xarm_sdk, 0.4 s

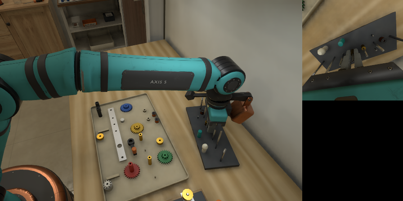R 934 24 841, 0 0 -100, 26 96 0, 10. Camera 674 -363 1381, 10 72 -69, 98 -18 -4
arm.set_servo_cartesian([933.6, 24.0, 840.8, 180.0, 0.0, 164.8])
arm.set_gripper_position(79)

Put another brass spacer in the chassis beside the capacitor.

arm.set_servo_cartesian([933.5, 23.7, 837.4, 180.0, 0.0, 165.3])
arm.set_gripper_position(188)
